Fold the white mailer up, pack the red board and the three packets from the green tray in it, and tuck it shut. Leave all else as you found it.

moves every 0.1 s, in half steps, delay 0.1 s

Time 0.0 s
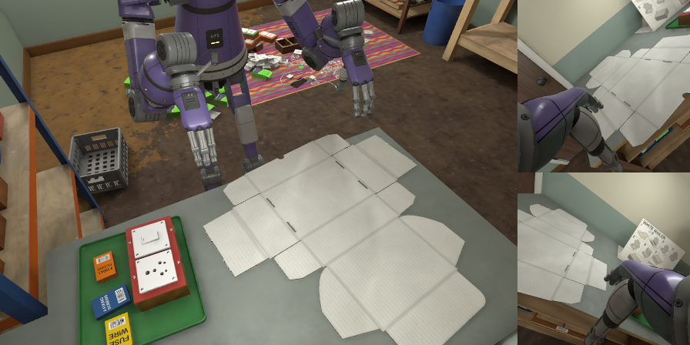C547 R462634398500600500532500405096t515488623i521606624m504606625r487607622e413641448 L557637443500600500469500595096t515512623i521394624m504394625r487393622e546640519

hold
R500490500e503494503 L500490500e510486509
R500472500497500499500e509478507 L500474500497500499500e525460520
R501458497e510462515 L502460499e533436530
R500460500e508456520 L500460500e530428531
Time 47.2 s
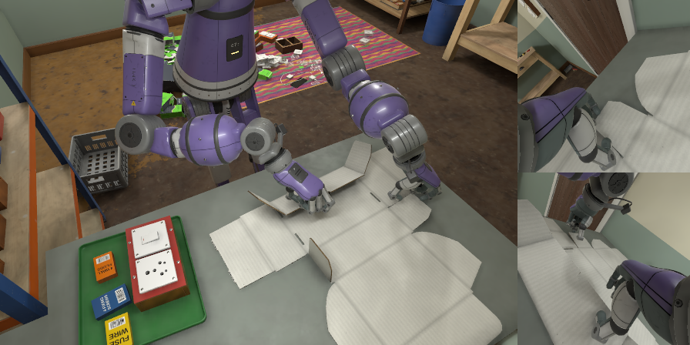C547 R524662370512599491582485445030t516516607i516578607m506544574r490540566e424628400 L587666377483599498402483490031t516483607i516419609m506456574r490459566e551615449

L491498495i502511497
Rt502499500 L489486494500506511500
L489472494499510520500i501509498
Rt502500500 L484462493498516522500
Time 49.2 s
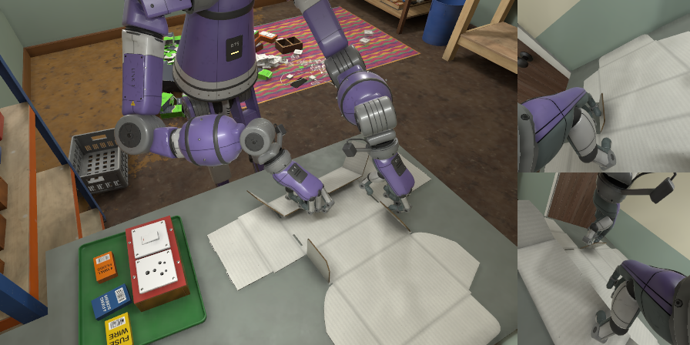C547 R524662370512599491582485445029t516516607i516578607m506544574r490540566e424628400 L565659370490599509429487569029t516483607i516423608m506456574r490459566e554620457

L495532498493528494500
L500534500497532497500
L501534502497532499500
L503522503498522501500i499499500e501508513
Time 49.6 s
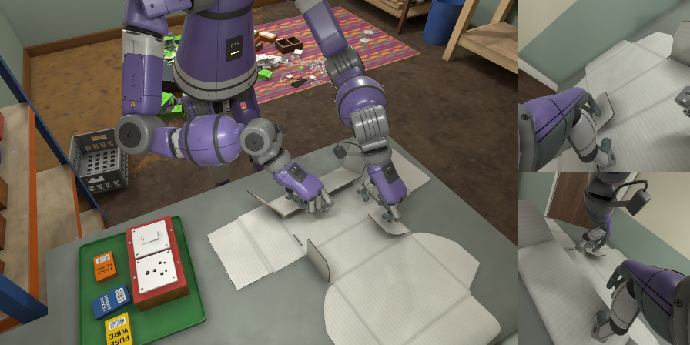C547 R524662370512599491582485445029t516516607i516578607m506544574r490540566e424628400 L564666370496600507446492584029t516483607i516423608m506456574r490459566e556622462

R502508499t501500500 L500508500e495506504
hold
hold
hold
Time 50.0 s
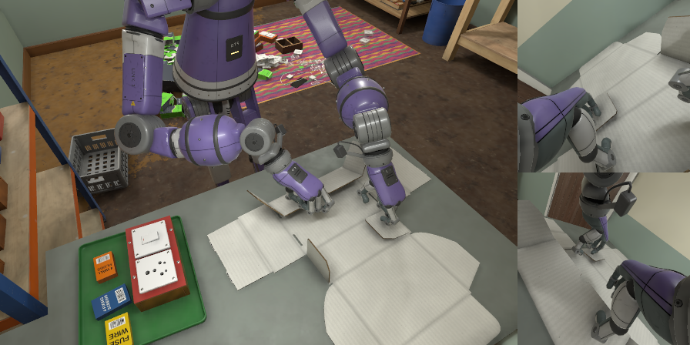C547 R524662370512599491582485445029t516516607i516578607m506544574r490540566e424628400 L564667370495600507450492586029t516483607i516422608m506456574r490459566e555623463

L503456501500516500500
Rt500500501 L503412501500534500500
L502402499500544500500
L494424496500550500500i500501500
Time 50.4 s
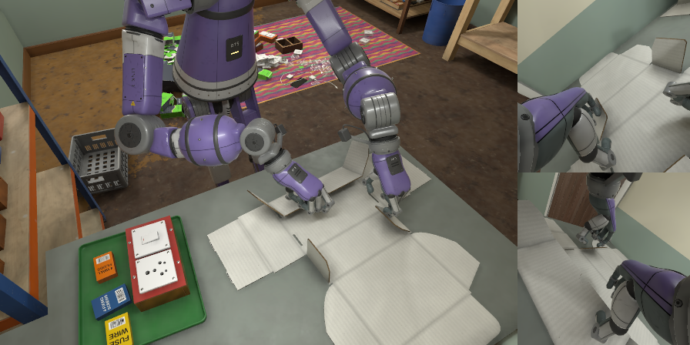C547 R524662370512599491582485445029t516516607i516578607m506544574r490540566e424628400 L564653370497600507468492594029t516483607i516422608m506456574r490459566e561619463

L472468489496560500500
L450508483492568501500
Rt500501500 L442536484492566501500
L447546484490560502500
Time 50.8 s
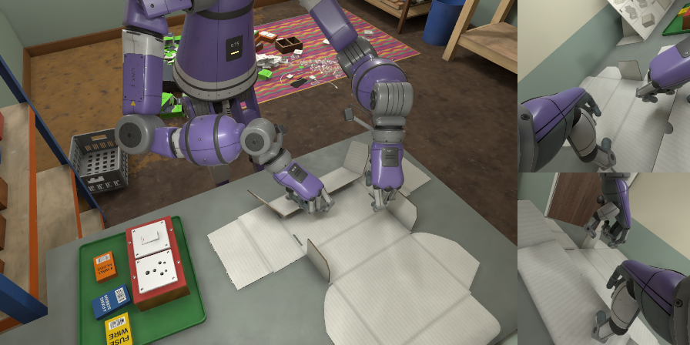C547 R524662370512599491582485444029t516516607i516578607m506544574r490540566e424628400 L555652367500600503514497599029t516483607i516423608m506456574r490459566e563617462

Rt499500500 L465570488494542502500
L484588493496520501500
L495576498498506501500
R499504498 L500552500
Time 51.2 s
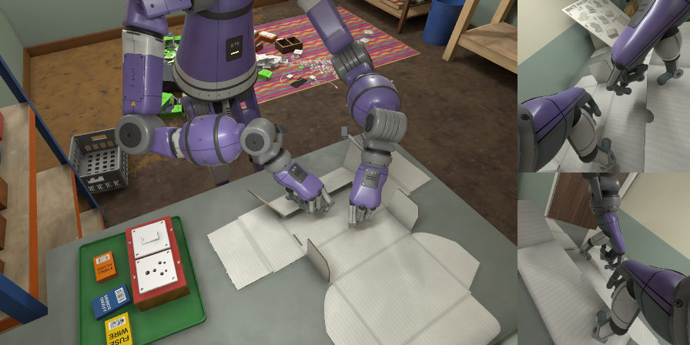C547 R524662370512599491582485444029t515516607i516578607m506544574r490540566e424628400 L550666366500600500533500594029t516483607i516423608m506456574r490459566e560619461

R494492500 L502536499
R489480504 L500532500
R485476506 L501530502
R484474508
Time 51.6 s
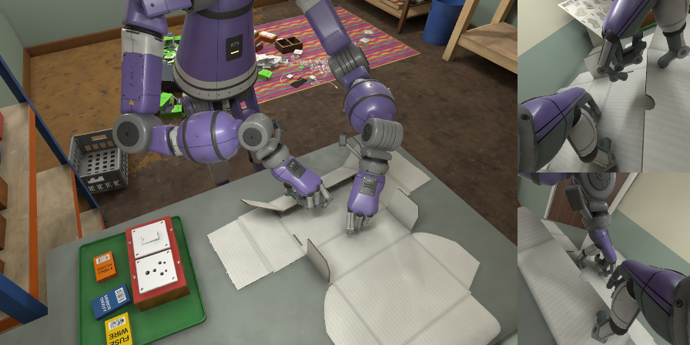C547 R522659371513599491582484444029t516516607i516578607m506544574r490540566e423627400 L551670365500600499533501594029t516483606i516423607m506456574r490459566e558620461

R477472524
R471474541t499501500 Li500499501
R471484548
R470494544503500501500
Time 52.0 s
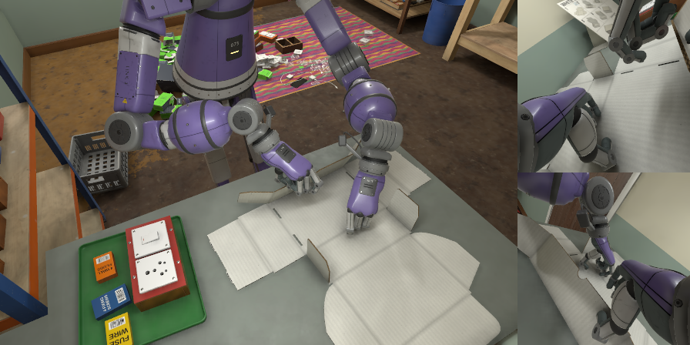C547 R516653380513599490582484444029t515517607i516578607m506544574r490540566e417627402 L551670365500600500533500594029t516483606i516423607m506456574r490459566e558620461

R454498531504502505500t501500500 Lt499501501
R435496515508502510500t501499500
R425492489513504516500e448460477
R420488465515504522500
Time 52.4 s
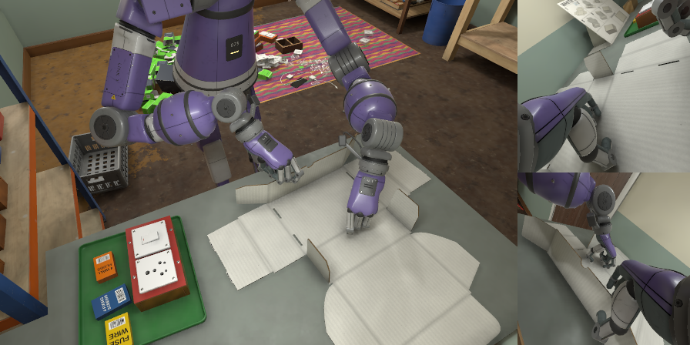C547 R503652385506600495581492442029t516516607i516578607m506544574r490540566e406623402 L551670365500600500533500594029t516483607i516423607m506456574r490459566e558620461

R415486454518506523500
R420488456517506521500 Lt499501501
R450492472510502515500 Li499498501
R484496487505500507500
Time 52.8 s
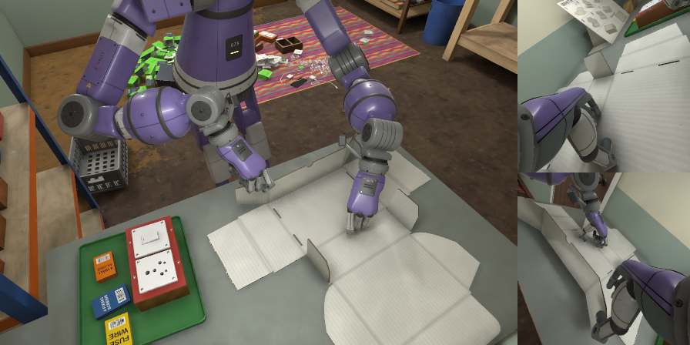C547 R487650378493600505579509439030t516516607i516578607m506544574r490540566e398614398 L551670365501600500533500594029t516483607i516423607m506456574r490459566e558620461

hold
Lt498502501
hold
R500502496
R507524497495500493500
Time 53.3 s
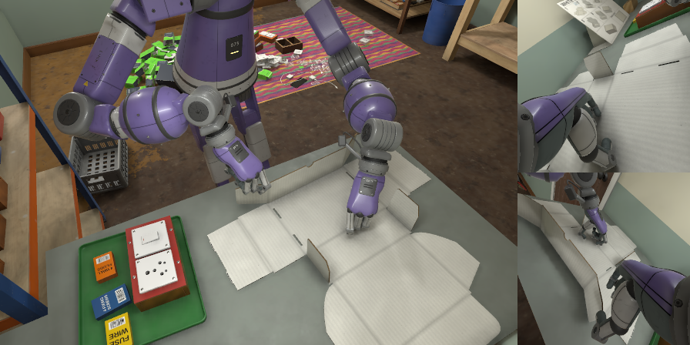C547 R486649377491599506579511440030t516516607i516578607m506544574r490540566e397612397 L551670365501600500533500594029t516484607i516423607m506456574r490459566e558620460

R522560500486500482500
R529568480486498480500 Li499498501
R528544435491492488500
R533520414497482497500 Lt499501500
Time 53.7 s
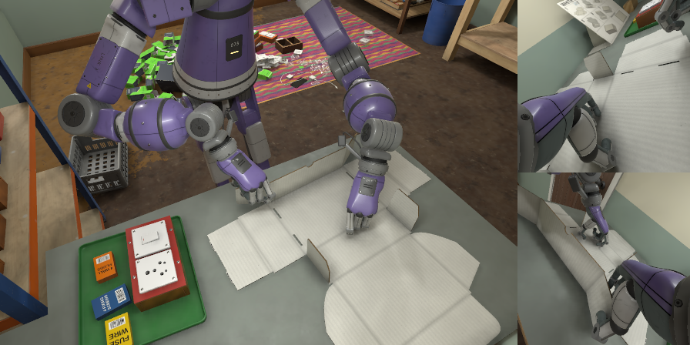C547 R490660375502600499580498441030t516516607i516578607m506544574r490540566e396616402 L551670365501600500533500594030t516484607i516423607m506456574r490459566e558620460

R539508429499472498500
R546504454500464500500
R556502472500462500500 Li499498502
R562502484499462498500
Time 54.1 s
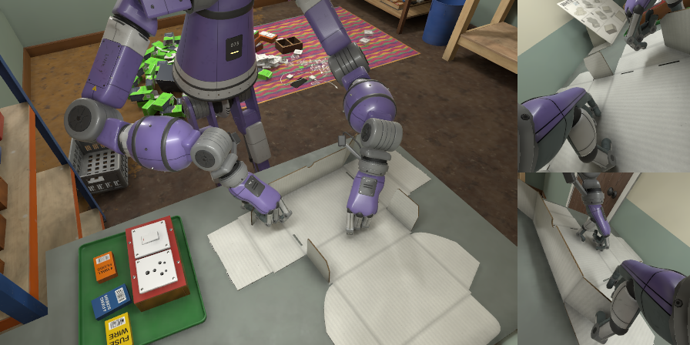C547 R499661362502600499591498460031t517515607i516578607m506544574r490540566e403614395 L551670365501600500533500594030t516484607i516423607m506456574r490459566e558620461

R567502495499460498500t499502499 Lt499500501
R566502510500460500500
R561500523502460499500t499502499 Li499497501
R553498537502460499500
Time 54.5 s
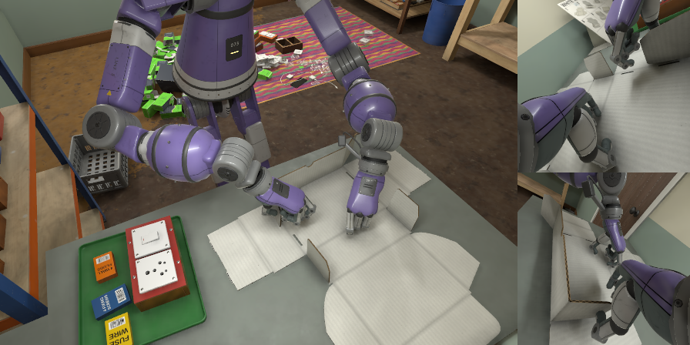C547 R512661363503600499599497488029t516516607i516578607m506544574r490540566e415614388 L551670365500600499533501594030t516484607i516423608m506456574r490459566e558620461

R546496546500462500500
R536498554500464500500
R527496558500464500500
R513498555501466502500t501500500
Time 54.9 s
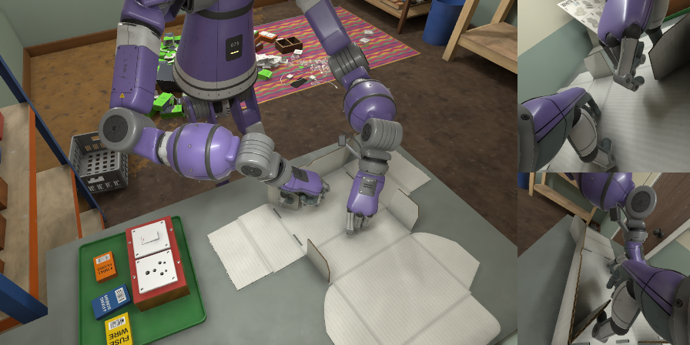C547 R521660375503600499598497519029t515517606i516578607m506544574r490540566e425615386 L551670365500600499533500594029t516483607i516422607m506456574r490459566e558620461

R503502552503468501500 L501530502
R499504537502476499500
hold
R501502502t501499500
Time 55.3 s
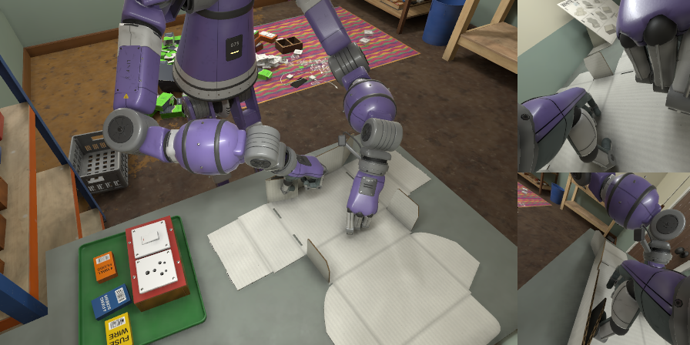C547 R521660384504600500593497536029t516517606i516578607m506544574r490540566e427615386 L551670365500600499533500594029t516483607i516422607m506456574r490459566e558620461

Lt499501500
R501484480501508502500 Li499498501
R499450453501520502500 Li499499502
R490434437501536502500
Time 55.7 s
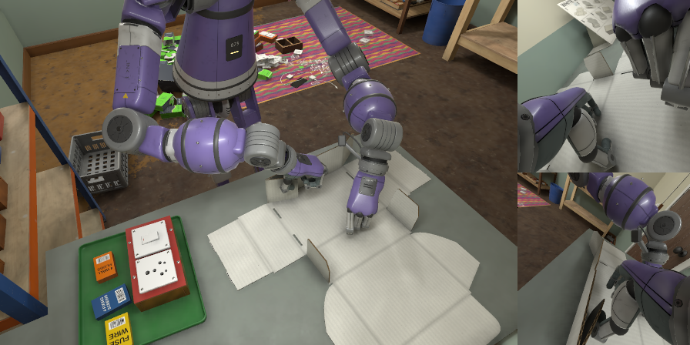C547 R521655380503600500595497530029t516517607i516578607m506544574r490540566e426614385 L551670365500600499533500594029t516484607i516422607m506456574r490459566e558620461

R476444434501548504500
R459466439502558506500
R443484443501566508500t499500500
R434496446501570508500
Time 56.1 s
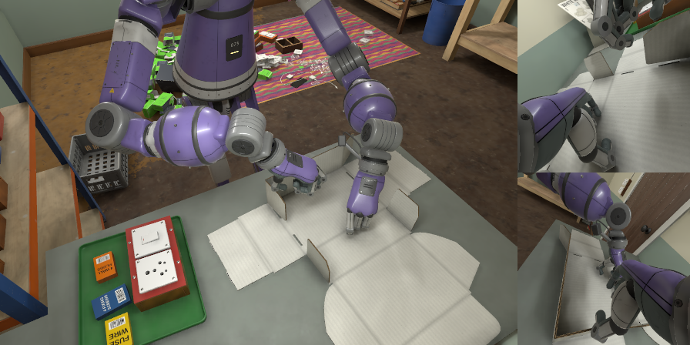C547 R512646368499600501599501488029t517517607i516578607m506544574r490540566e418610384 L551670365500600499533501594030t516484607i516423608m506456574r490459566e558620461

R433502449501572508500
R435508450503572507500 Lt500499500i500497501
R439516453502572506500
R440522457501572504500
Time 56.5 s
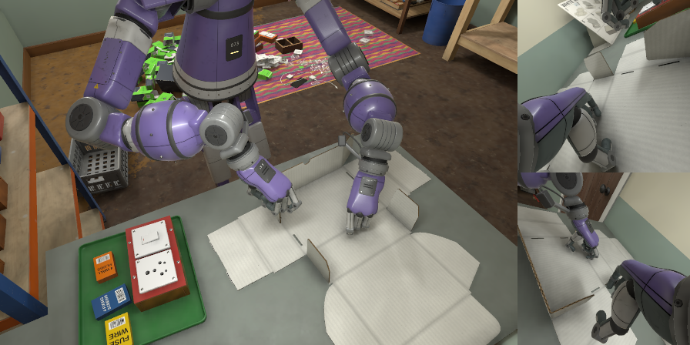C547 R498647358496600504579506439029t516517607i516578607m506544574r490540566e408609387 L551670365500600499533501594029t516484607i516422607m506456574r490459566e558620461

R443524458503570503500 Li499498501
R445526459503572503500e490510513
R445528459503572503500
R450530460501572504500
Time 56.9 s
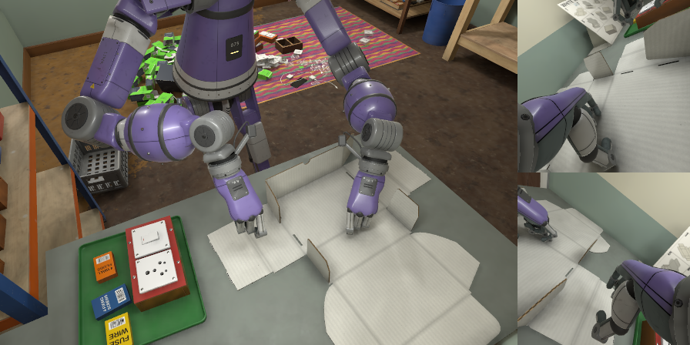C547 R487651351497600507544508410029t516517607i516578607m506544574r490540566e405611390 L551670365500600499533501594029t516483607i516422607m506456574r490459566e558620461

R458532463501574502500 Li499499502
R470534469501572502500 Lt499501501
R478538472503572501500
R486540475501570502500
